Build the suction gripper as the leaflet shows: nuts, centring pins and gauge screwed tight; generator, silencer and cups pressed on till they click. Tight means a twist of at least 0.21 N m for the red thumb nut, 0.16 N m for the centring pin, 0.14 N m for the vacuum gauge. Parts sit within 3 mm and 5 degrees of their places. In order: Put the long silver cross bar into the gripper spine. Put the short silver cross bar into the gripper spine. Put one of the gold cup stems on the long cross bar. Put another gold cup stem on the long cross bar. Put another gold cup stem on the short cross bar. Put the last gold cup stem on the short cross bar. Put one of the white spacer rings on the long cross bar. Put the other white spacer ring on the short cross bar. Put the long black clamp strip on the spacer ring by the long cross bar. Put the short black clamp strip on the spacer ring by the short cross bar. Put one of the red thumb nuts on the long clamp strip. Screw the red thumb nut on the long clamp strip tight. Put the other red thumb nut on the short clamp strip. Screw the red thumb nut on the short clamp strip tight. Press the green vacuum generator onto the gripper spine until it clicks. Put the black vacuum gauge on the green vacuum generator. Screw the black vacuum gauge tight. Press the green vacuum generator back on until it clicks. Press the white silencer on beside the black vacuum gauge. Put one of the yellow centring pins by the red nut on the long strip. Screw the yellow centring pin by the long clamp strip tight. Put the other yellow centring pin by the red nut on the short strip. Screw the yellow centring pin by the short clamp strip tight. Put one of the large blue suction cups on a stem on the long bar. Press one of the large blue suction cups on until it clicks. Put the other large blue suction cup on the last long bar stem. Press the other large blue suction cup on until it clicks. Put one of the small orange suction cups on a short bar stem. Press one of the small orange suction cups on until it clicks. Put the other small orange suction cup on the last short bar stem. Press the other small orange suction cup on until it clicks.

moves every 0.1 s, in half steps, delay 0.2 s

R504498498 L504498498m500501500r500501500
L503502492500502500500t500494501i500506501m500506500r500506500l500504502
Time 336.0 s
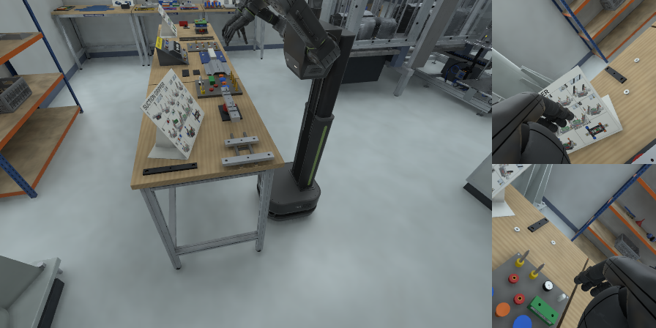C542 R480596654500600500403500477080t513490603i518589604m503589605r489590602l476588586e562585692 L490581562500600500597500523081t513510603i518411604m503410605r489410602l476412586e535525495

L506506482500506500500t500493501i500507501m500501500e509498484
L508516466500514500500t500485503i500508502m500505500r500506500l500505503e518496466
L511524448500520500500t500497500i500502500r500502500l500499499e516508442
L512534434500526500500t500498500i500503500m500505500r500504500l500500501
R502498497 L515544424500530500500m500505500l500503502
L515550416500534500500t500485501i500507501m500505500r500503500
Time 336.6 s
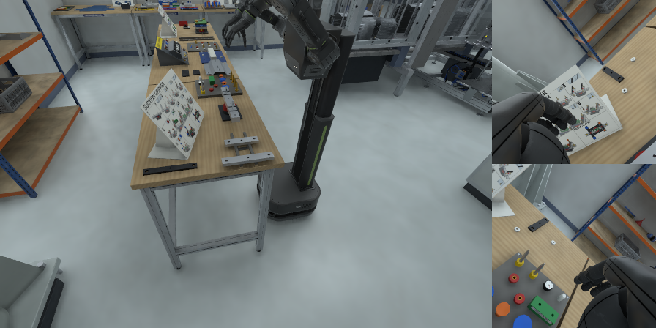C542 R480596655500600500403500477080t513490603i518589604m503589605r489590602l476588586e562585691 L491584556500600500599500515069t513500605i518419606m503416605r490417602l476416588e537526486

L515550414500534500500t500500499i500500499m500502500l500501500
L515550414500534500500t500490500i500505500m500503500l500501500
L515548414500534500500t500507499i500497499m500499500e549560402
L516548412500536500500m500499500e558560406
L516546409500536500500m500499500e567564410
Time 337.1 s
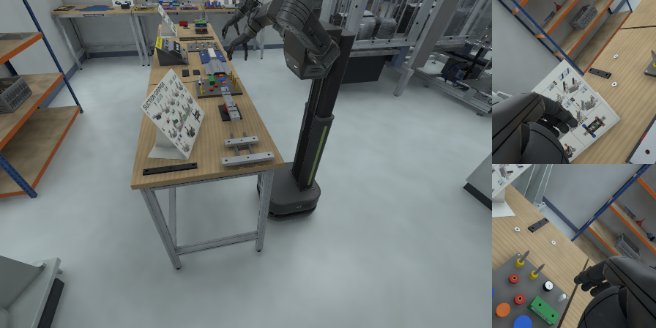C542 R480596654500600500403500477080t513490603i518589604m503589605r489590602l476588586e562585691 L493594539500600500599500490058t513494605i518424606m503422605r490420602l477421590e544538463

L516546409500536500500e571568418
L514548411500534500500e574570428
L512548414500534500500t500501500e573566440
L511548416500534500500
L510544420500534500500
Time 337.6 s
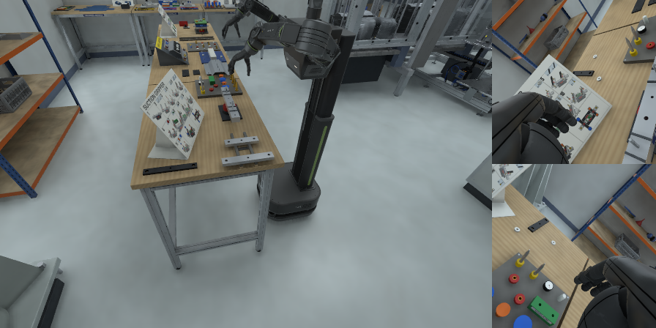C542 R480596654500600500403500477080t513490603i518589604m503589605r489590602l476588586e562585691 L496605520500600500593500463067t513500605i518421605m503420605r490420602l477422591e559552446

L511540426500530500500
L511532438500524500500
L510524453497518500500
L507516470497512500500
hold
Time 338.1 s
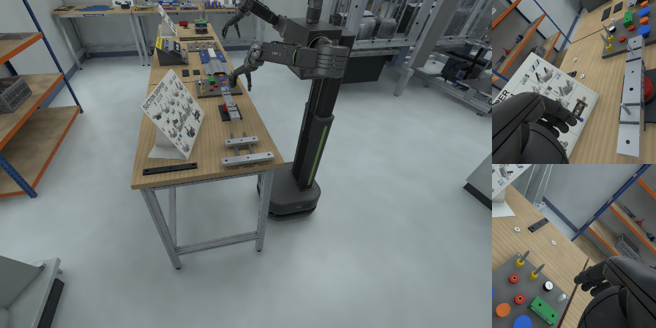C542 R480596654500600500403500477080t513490603i518589604m503589605r489590602l476588586e562585691 L498614504500600501583501444067t513501605i518421605m503420605r490420602l477422591e572563439

L501502496500502500500
hold
hold
hold
hold
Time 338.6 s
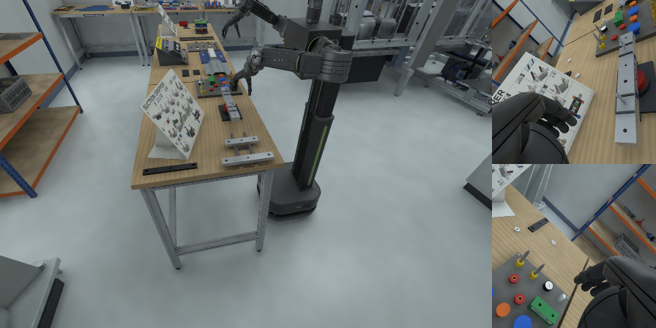C542 R480596654500600500403500477080t513490603i518589604m503589605r489590602l476588586e562585692 L498615501500600500580500441067t513501605i518421605m503420605r490420602l477422591e573564438

L504498498
L506498499
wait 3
L505506486500506500500
L508514473500510500500
L512526451500518500500
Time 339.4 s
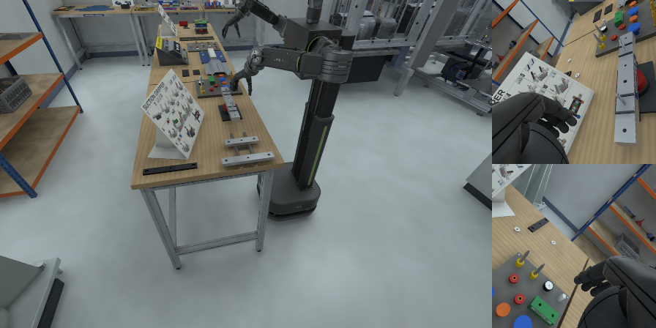C542 R480596654500600500403500477080t513490603i518589604m503589605r489590602l476588586e562585691 L499615501500600500580500440067t513501605i518421605m503420605r490420602l477422591e573564438

L514538435500524500500
L516548419500530500500
L517554410500534500500
L518558406500536500500
L518558403500536500500
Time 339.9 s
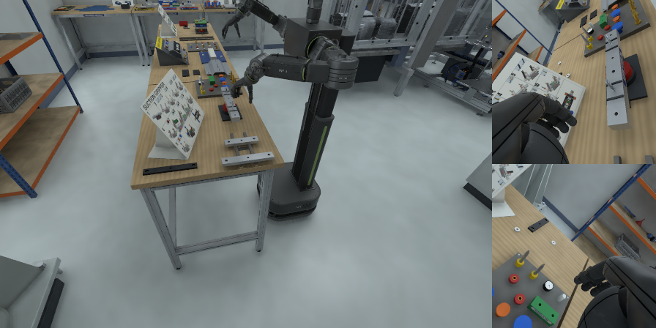C542 R480596654500600500403500477080t513490603i518589604m503589605r489590602l476588586e562585691 L501623489500600500570500428067t513501605i518421605m503420605r490420602l477422591e581571436

L519558402499538502500
L520556400499538502500e499508502
L519556402497538500500
L516556405497536500500
L516556412497534500500
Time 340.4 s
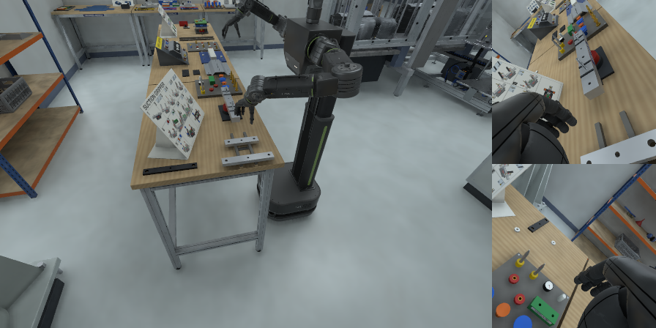C542 R480596654500600500403500477080t513490603i518589604m503589605r489590602l476588586e562584691 L504635468500600501547501412067t513501605i518421605m503420605r490420602l477422591e584575436

L513550422498530499500
L511540438498524499500
L509528454499518502500
L508516473499510502500
hold
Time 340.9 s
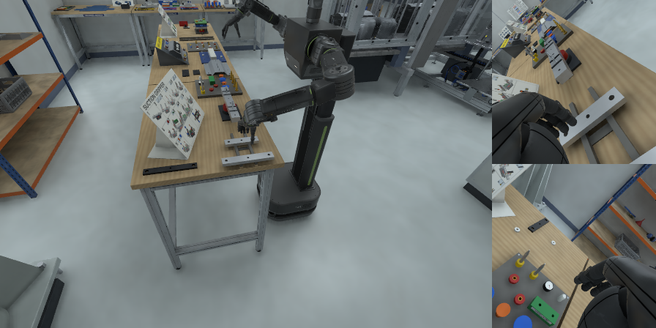C542 R480596654500600500403500477080t513490603i518589604m503589605r489590602l476588586e562584691 L507646451500600501526501404067t513501605i518421605m503420605r490420602l477422591e578577436

L501500498498502499500
hold
hold
L500506500
L501514498
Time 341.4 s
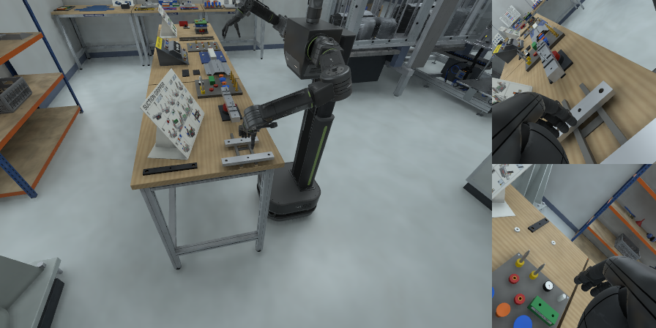C542 R480596654500600500403500477080t513490603i518589604m503589605r489590602l476588586e562584691 L507648448500600500523500403067t513501605i518421605m503420605r490420602l477422591e577577436

L501526498
L502536501
L502546501
L499552502
L500556500
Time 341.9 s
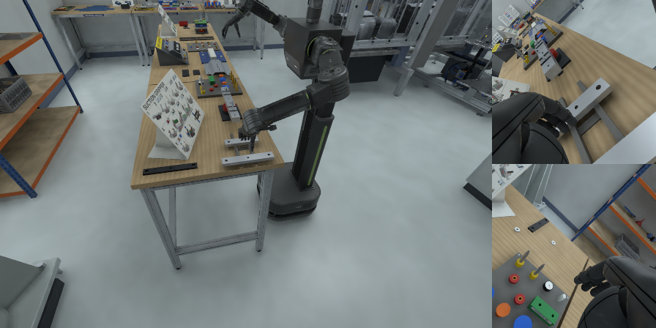C542 R480596654500600500403500477080t513490603i518589604m503589605r489590602l476588586e562584691 L507652448500600500523500403067t513501605i518421605m503420605r490420602l477422591e575579437

L498558499497500500500
L500554500
L500548500
L500538500
L500528500
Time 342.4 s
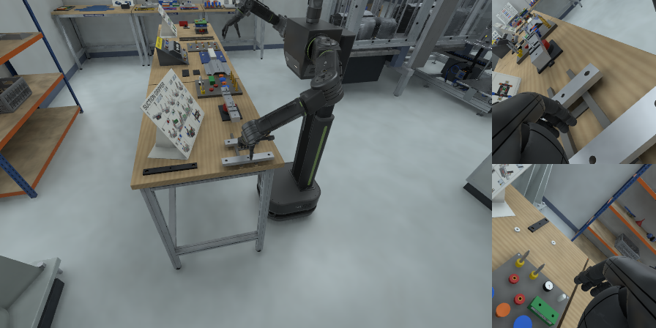C542 R480596654500600500403500477080t513490603i518589604m503589605r489590602l476588586e562584691 L506665448501600500523500403067t513501605i518421605m503420605r490420602l477422591e570584438

hold
hold
L503500500
hold
hold
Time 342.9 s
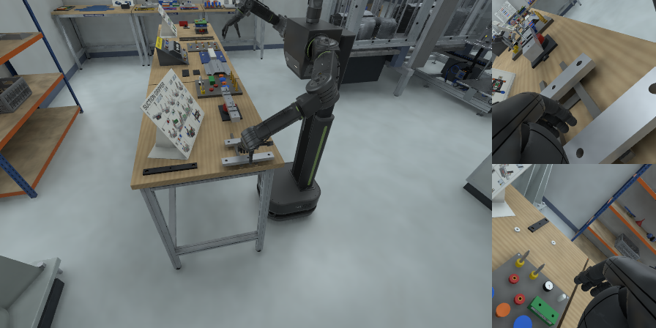C542 R480596654500600500403500477080t513490603i518589604m503589605r489590602l476588586e562584691 L506669448500600499523499403067t513501605i518421605m503420605r490420602l477422591e569586439

Lt500496500i500506500m500505500r500505500l500505501
Ll500505501
Lt500496500m500505500r500505500l500505501
Lt500496500i500506500m500505500r500505500l499501499
Lt500496500i500506500m500505500r500505500l499499499
Lt500496500m500505500r500505500l499498498
Lt500496500i500505500m500505500r500505500
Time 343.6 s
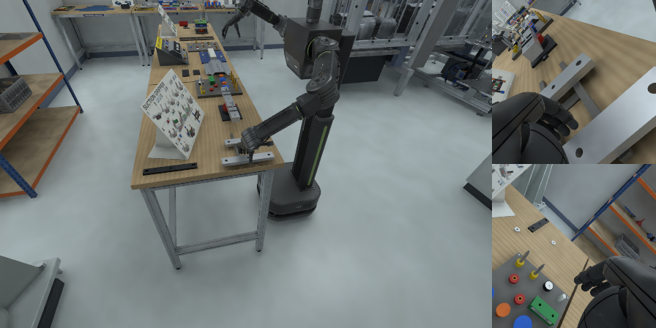C542 R480596654500600500403500477080t513490603i518589604m503589605r489590602l476588586e562584691 L506669448500600499523499403055t513496605i518429605m503427605r490427602l478431593e569586439

Lt500496500i500505500m500505500r500505500
Lt500496500i500505500m500505500r500505500l500502499
Lt500496500i500505500m500505500r500505500l500505500
Lt500496500i500499500m500505500r500505500l500506500
Lt500496500i500499500m500505500r500505500l500506500
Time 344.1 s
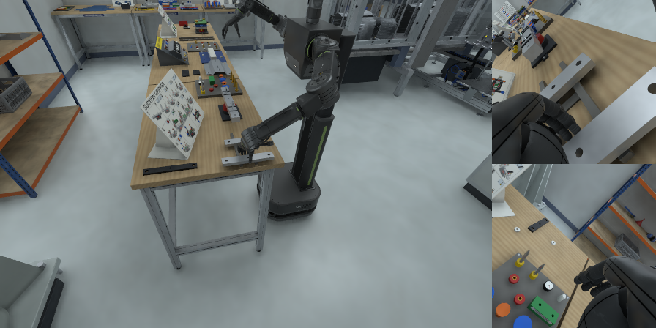C542 R480596654500600500403500477080t513490603i518589604m503589605r489590602l476588586e562584691 L506669448500600499523499403042t513490605i518436605m504435605r490434602l477431591e569586439

Lt500495500m500501500r500505500l500506500
Lt500493499i500504499m500502499r500501500
Lt501476495i500513498m500506498r500503499l500503500
Lt503463486i499520495m500511496r500505499
Lt504459483i499521494m500513496r500507498
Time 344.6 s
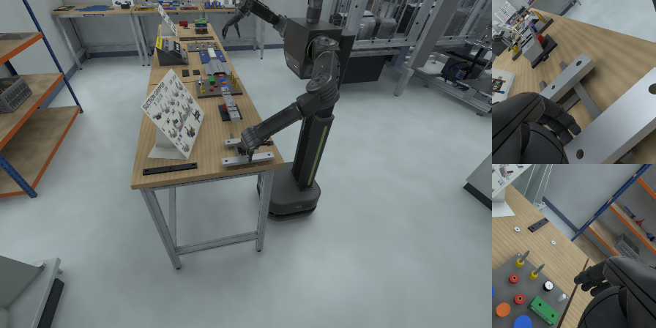C542 R480596654500600500403500477080t513490603i518589604m503589605r489590602l476588586e562584691 L506669448500600499523499403037t513487605i518437605m503437605r490438602l477440591e569586439

L502498501t504459482i499523493m500515495l500501500
Lt504460483l500502500
Lr501506499
hold
hold
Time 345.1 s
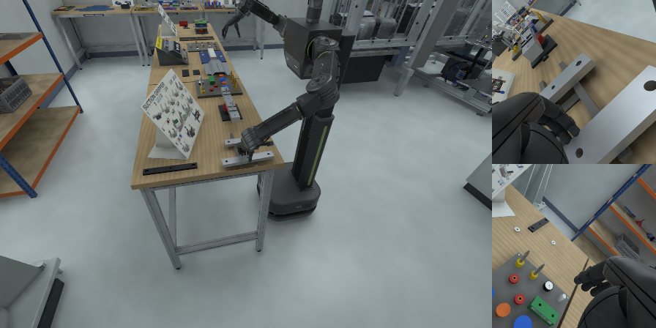C542 R480596654500600500403500477080t513490603i518589604m503589605r489590602l476588586e562584691 L506669448500600499523499403034t514484605i516438605m502438605r489439602l477442591e569586439

L502484501
L502468501
L502446504t501460482
L503430510
L499416522
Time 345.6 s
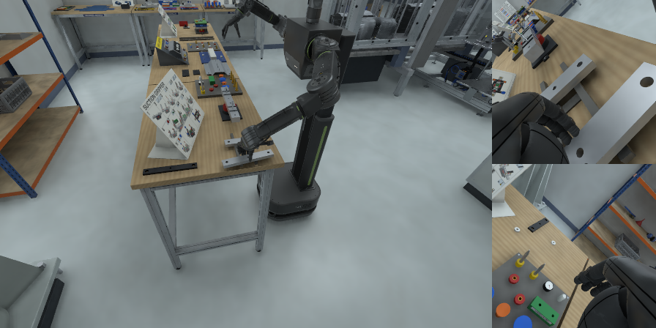C542 R480596654500600500403500477080t513490603i518589604m503589605r489590602l476588586e562584691 L506667448501600499523499403033t515484605i516437605m502438605r490442601l477442591e571584438

L494410535500502500500
L487416558t504477487i500517494m501512497r500504500l500503500
Re497498500 L482420577502502501500t503487494i500515495m501507500r500503500l500508500e503472500
Re500498500 L504516488500500500500r500503500e494504501
Lt504484491i501517493m500506499r500503499l500507500
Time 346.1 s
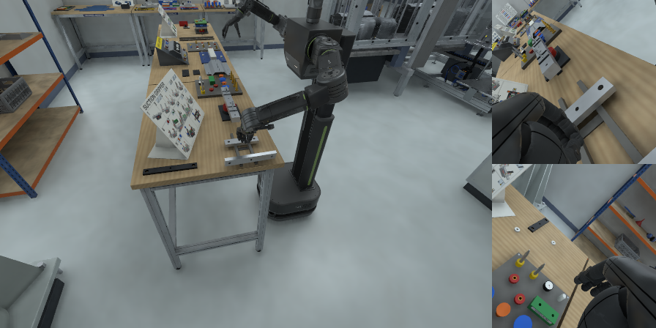C542 R480596654500600500403500477080t513490603i518589604m503589605r489590602l476588586e562584692 L505649455500600499522499403000t513456596i516452602m503453601r490446601l477444592e575578437

Lt504483490i501518493m500507498l500506500
Lt504482489i500519492m500508498r500503500
Lt504483489l500504500
Lt500515509i498496503m500498503r500500502
Lt500512509i499497503m500501503r500502501
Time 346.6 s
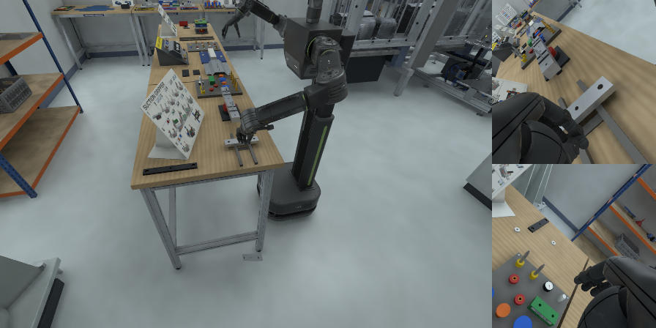C542 R480595654500600500403500477080t513490603i518589604m503589605r489590602l476588586e562584691 L505653452500600499522499403000t512452596i519458602m503458602r490450601l476454592e575580437

Li500499502m500501502r500503501
Lt501509505i499504500m500499501r500505500
Lt502494497i499513495m501505497r500507500
Lt504482488i498520491m501508495
Lt506473479i497525486m501512493
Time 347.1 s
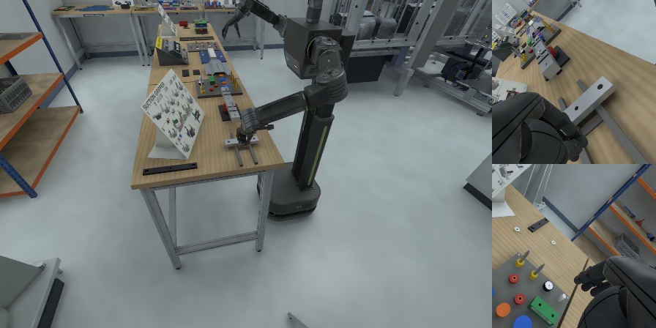C542 R480596654500600500403500477080t513490603i518589604m503589605r489590602l476588586e562584692 L505653452500600499522499403000t512454601i519453607m503458606r490454602l476456592e575580437

Lt506474481i497522488
Lt507476482
Lt506477482
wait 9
L506494492500496500500t506478483m501511494
L509488484500490500500t504489493i499509496m500501498r499492503l498493502
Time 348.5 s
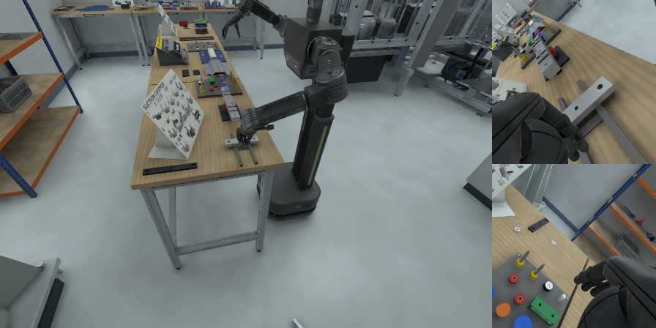C542 R480596654500600500403500477080t513490603i518589604m503589605r489590602l476588586e562584692 L505653452500600499522499403000t512450599i518458604m504459605r490458602l476456592e575580437

L514478471500482500500t501523508i501482504m499476504r498477505l497476502
L517472460502478501500t500548507i501458502m498457502r499458501l498465498
L523464450502472501500t498557505i499457500m498456501r500460497l501467493
L526460445500468500500t501546499i498468496m501472497r501473495l502482494
L529458442500466500500m502487497l503492496
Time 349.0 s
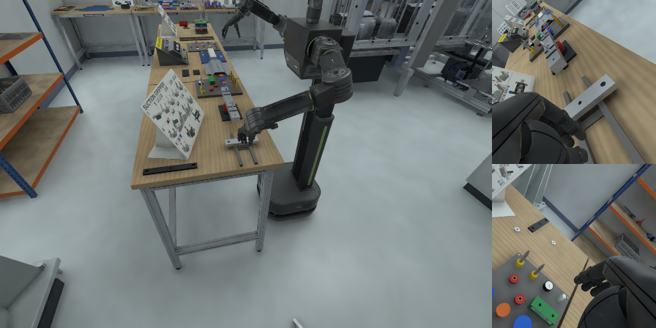C542 R480596654500600500403500477080t513490603i518589604m503589605r489590602l476588586e562584692 L508649445500600499534500406050t511487607i520425608m501423608r488421605l474423591e581579436

L530456443500466500500l502494497
L529458444500466500500i500496499l501494497
L527460448500464500500l500494497
L527464450500464500500
L528466453500464500500
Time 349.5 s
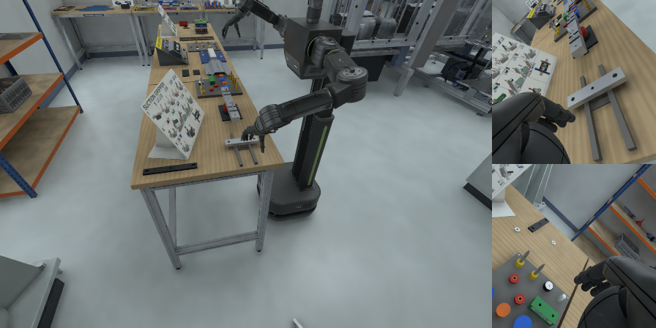C542 R480596654500600500403500477080t513490603i518589604m503589605r489590602l476588586e562584692 L514640433500600500557500418081t513510603i518413605m503410605r489410602l477413586e592578436

L528470456500466500500
L527472458500466500500
L526476462500466500500
L526478465500464500500
L527482468500464500500
